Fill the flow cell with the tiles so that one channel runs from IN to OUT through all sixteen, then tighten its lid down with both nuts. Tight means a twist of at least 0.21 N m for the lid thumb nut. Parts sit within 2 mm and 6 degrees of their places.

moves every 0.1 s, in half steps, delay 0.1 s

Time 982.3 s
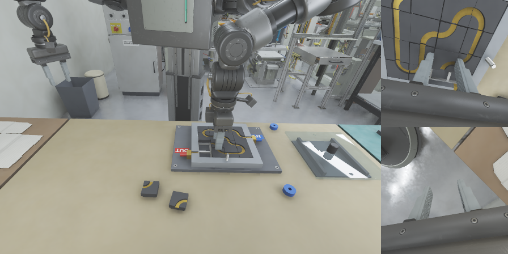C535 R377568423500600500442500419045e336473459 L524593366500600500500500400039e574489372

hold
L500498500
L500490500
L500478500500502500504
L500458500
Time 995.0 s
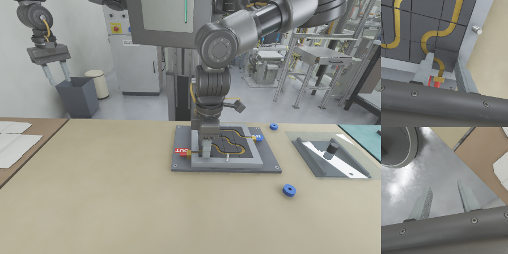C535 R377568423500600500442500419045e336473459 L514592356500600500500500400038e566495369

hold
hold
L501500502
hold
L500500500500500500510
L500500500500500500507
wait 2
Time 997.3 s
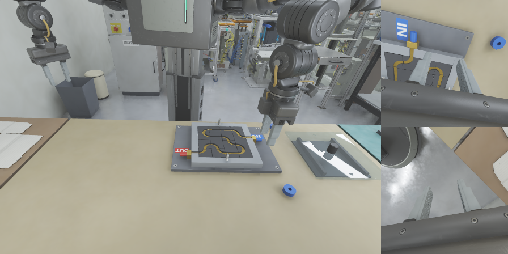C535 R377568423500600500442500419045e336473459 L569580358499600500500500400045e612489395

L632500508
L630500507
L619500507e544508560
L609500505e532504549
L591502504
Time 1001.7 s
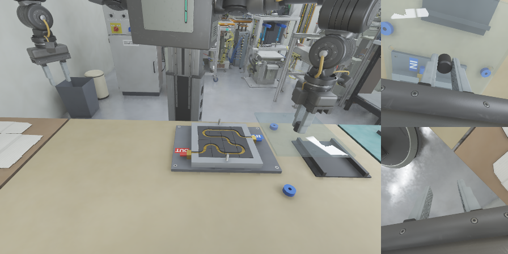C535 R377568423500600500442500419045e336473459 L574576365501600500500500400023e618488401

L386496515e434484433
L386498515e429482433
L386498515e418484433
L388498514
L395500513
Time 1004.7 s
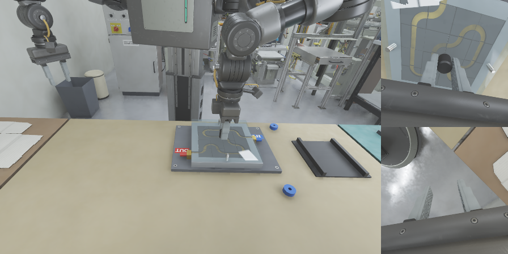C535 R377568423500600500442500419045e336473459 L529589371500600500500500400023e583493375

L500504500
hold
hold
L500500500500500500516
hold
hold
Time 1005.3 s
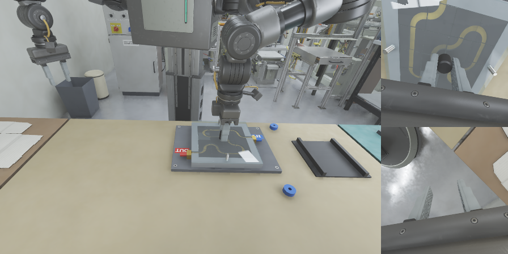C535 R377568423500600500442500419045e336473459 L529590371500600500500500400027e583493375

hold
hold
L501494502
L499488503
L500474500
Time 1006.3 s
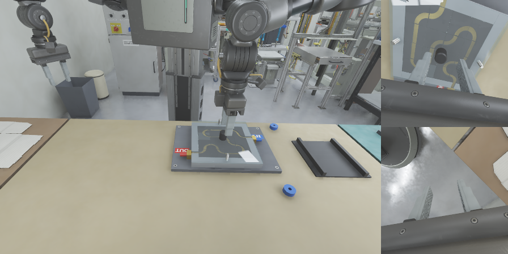C535 R377568423500600500442500419045e336473459 L532579367500600500514500401046e588487378

L570494421502406499500e532496519
L573500418502404499500e522484515
L574500415500404500500e516488511
L573498413497404499500e511502506
L574502415499402498500e502512499
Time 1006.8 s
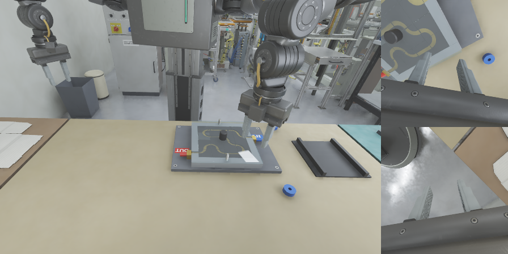C535 R377568423500600500442500419045e336473459 L552577344499600501587501451046e594485381

L573508418499402498500e496516495
L563522429499404498500e490522491
L547538447499406498500
L529548466499414498500
L513548481497426499500
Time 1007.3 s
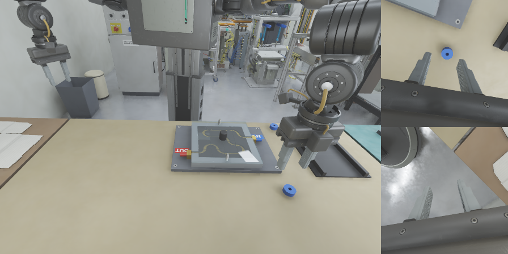C535 R377568422500600500442500419045e336473459 L566583329500600501596500527046e591492379

L508540492497446499500
L504526498500468500500
L500514500500486500500
hold
hold
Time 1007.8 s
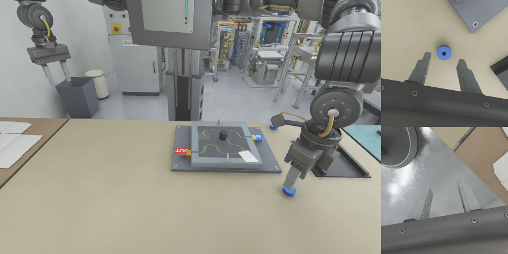C535 R377568423500600500442500419045e336473459 L567590327500600500581500559046e590497378

hold
L500510500
L500522500
L501530502500498500500
L500532500
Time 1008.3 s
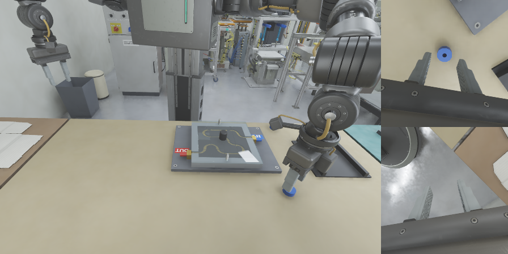C535 R377568423500600500442500419045e336473459 L567593327500600500581500558046e589499378

L498530501
L498522501
L500514500
L502510499500500500470
hold
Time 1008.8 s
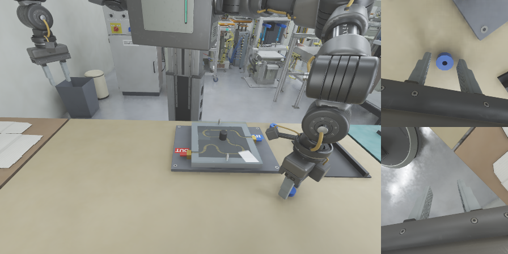C535 R377568423500600500442500419045e336473459 L567600327500600500581500559046e588503377

hold
hold
hold
L498494501
L500486500
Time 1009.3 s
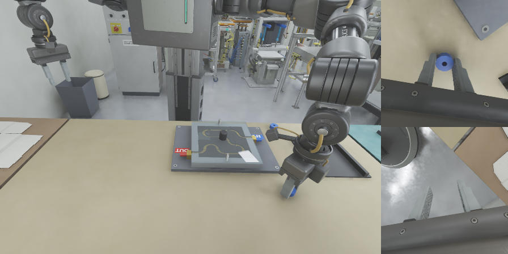C535 R377568423500600500442500419045e336473459 L567599327500600500581500559029e588503377

L500476500
L501466502500498500500
L499454503500484500500
L495442504500466500500
L484434509500440500500e509456505
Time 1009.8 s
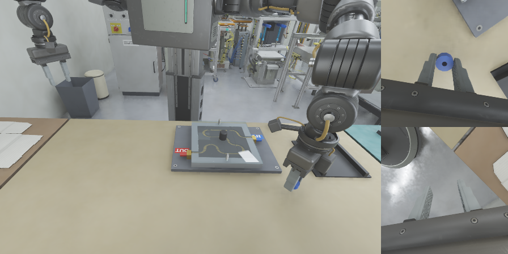C535 R377568423500600500442500419045e336473459 L566588328500600500570500571029e591498379

L470432515500418500500e499444503
L447444528500406500500e493448499
L426462541502402499500e488462497
L414480549502402499500e479472492
L412494549503404501500e475492487
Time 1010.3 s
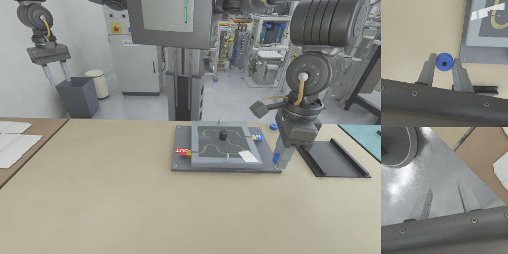C535 R377568423500600500442500419045e336473459 L550577337501600499493501600029e589487378

L413500547501402502500e467490484
L421504543501402502500e467498484
L431508537500402500500e467508484
L440514533501404502500e465506485
L458522523501416502500e475506489
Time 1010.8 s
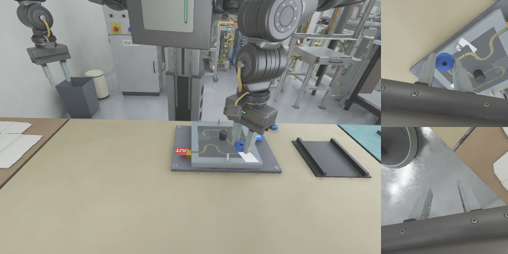C535 R377568423500600500442500419045e336473459 L533579346501600500426501567029e581487374

L471524515501428502500e481514491
L486524508500450500500e489518494
L495518504500470500500
L498508501500486500500
L500502500
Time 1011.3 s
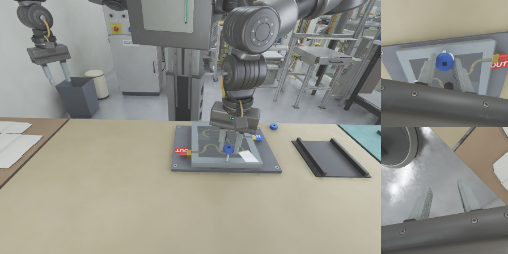C535 R377568422500600500442500419045e336473459 L529584348500600500405500532029e578490373

hold
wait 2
L500504500
L502508499
L502510499
L500510500
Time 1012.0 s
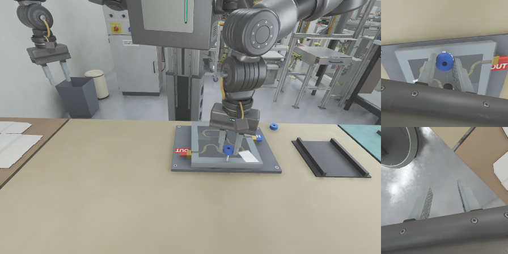C535 R377568423500600500442500419045e336473459 L529585348500600500405500532029e578491373

L500508500
L500508500
L501508502
L501508502
L500508500
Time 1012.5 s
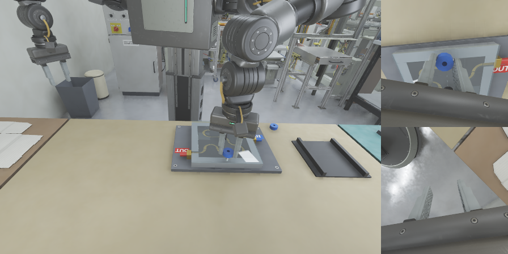C535 R377568423500600500442500419045e336473459 L529588348500600500405500532029e578492373

L500508500
L500506500
hold
hold
L500502500500540500500
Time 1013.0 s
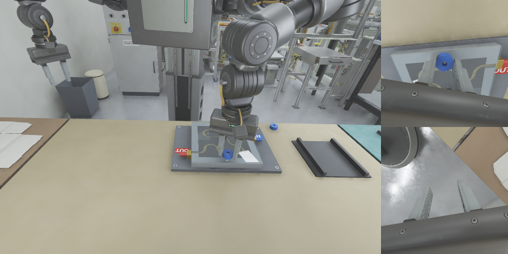C535 R377568423500600500442500419045e336473459 L529589348500600500405500532029e577493373

L500502500500582500500
L500502500500612500500e497482499
L500502500500620500500
L500502500500626500500e493478499
L500502500500626500500
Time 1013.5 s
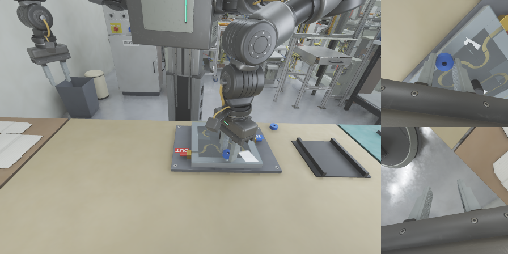C535 R377568423500600500442500419045e336473459 L529589348500600500469500595029e576489372

L500502500500624500500
L500502500500626500500
L500502500500626500500
L500502500500626500500e500498500
L500502500500626500500e504508500
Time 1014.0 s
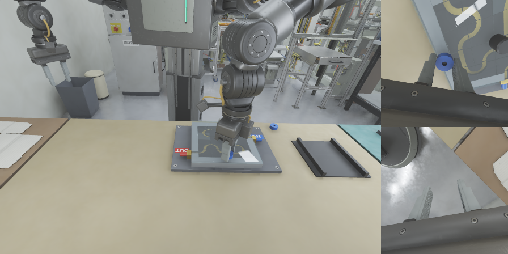C535 R377568423500600500442500419045e336473459 L529589348500600500572500569029e575486372

L500502500502624499500
L500502500500624500500e497504499
L501502502500624500500
L501502502500626500500e500504500
L501502502500628500500
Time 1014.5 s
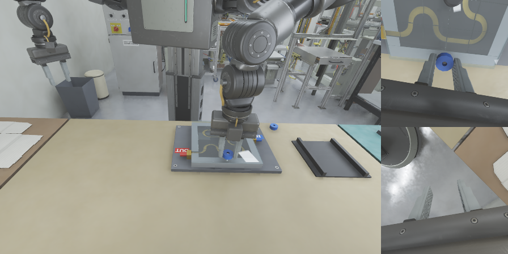C535 R377568423500600500442500419045e336473459 L529589348500600500594500466029e575486372

L500502500500626500500
L500502500500624500500e497506499
L500502500500624500500
L500502500500626500500e507508501
L500502500500626500500
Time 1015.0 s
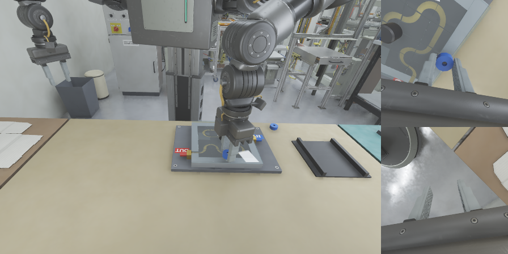C535 R377568423500600500442500419045e336473459 L529589348500600500499500400029e575486372

L500502500500624500500
L500502500500608500500
L500502500500588500500
L500502500500570500500
L500502500500556500510
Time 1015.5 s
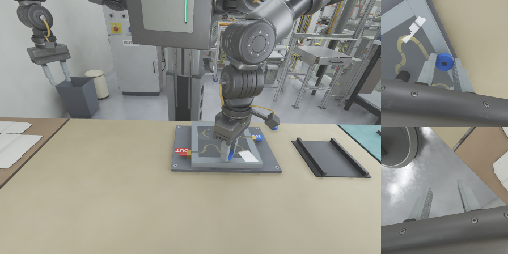C535 R377568423500600500442500419045e336473459 L529589348500600500429500430029e573484372

L500502500500534500509
hold
hold
L500500500500492500500
L500498500500458500500
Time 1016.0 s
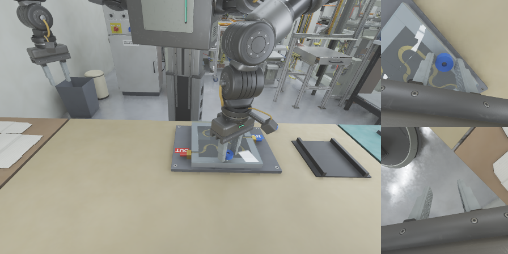C535 R377568423500600500442500419045e336473459 L529589348500600500422500438038e573484372

L502498499500420500500
L502500499498394501500
L500500500500382500500
L501500502500376500500
L500500500500376500500e507516501
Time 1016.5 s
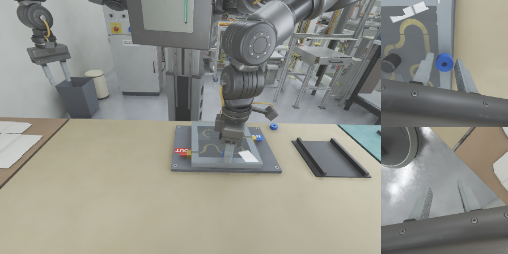C535 R377568423500600500442500419045e336473459 L529589348500600500509500400038e576488372

L501502502500374500500
L500500500500376500500
L500500500500374500500
L500500500500374500500e503512501
L500500500500374500500
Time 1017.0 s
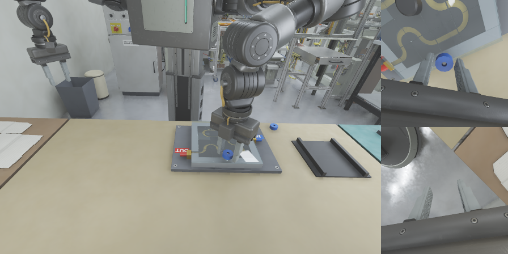C535 R377568423500600500442500419045e336473459 L529589348500600500589500454038e578493373

L500500500499372498500
L500500500500374500500
L500500500500376500500
L501500502500374500500e502502499
Re500498500 L500500500500374500500e497494499
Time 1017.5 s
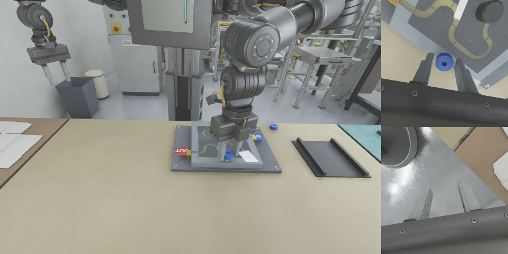C535 R378568423500600500442500419045e336473459 L529589348500600500572500570038e579497373

L498498501500376500500
L498500501500376500500e499498498
L500500500500376500500
L500500500500374500500e500502500
L501502502500374500500e499496498
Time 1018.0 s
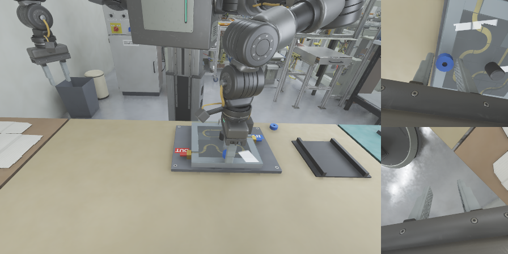C535 R377568423500600500442500419045e336473459 L529589348500600500480500598038e579497373

L500498500500378500500
L500498500500402500500e502504499
L500500500500430500500
L500500500500454500500
L500500500501472502479
